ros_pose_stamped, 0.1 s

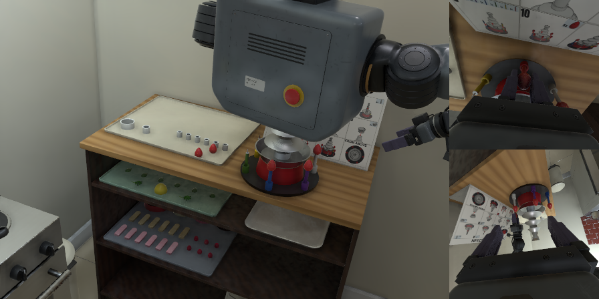R 376 -182 269, 7 76 -64, -100 9 0, 94. L 502 197 103, 0 0 -100, 20 -98 0, 28. Base. Camera -896 -429 861, 73 48 -49, 58 -81 7
right_pose: {position: {x: 0.3764, y: -0.1818, z: 0.2692}, orientation: {x: -0.613, y: 0.668, z: 0.284, w: 0.313}}
right_gripper: {position: 0.0940}
left_pose: {position: {x: 0.5023, y: 0.1968, z: 0.1031}, orientation: {x: -0.995, y: -0.101, z: -0.002, w: 0.002}}
left_gripper: {position: 0.0282}
base: {forward: 0.0000, left: 0.0000, turn_left: 0.000}

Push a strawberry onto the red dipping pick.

right_pose: {position: {x: 0.3763, y: -0.1818, z: 0.2694}, orientation: {x: -0.613, y: 0.668, z: 0.284, w: 0.313}}
left_pose: {position: {x: 0.5018, y: 0.1972, z: 0.1020}, orientation: {x: -0.995, y: -0.101, z: -0.001, w: 0.003}}
left_gripper: {position: 0.0504}
base: {forward: 0.0001, left: 0.0000, turn_left: 0.000}
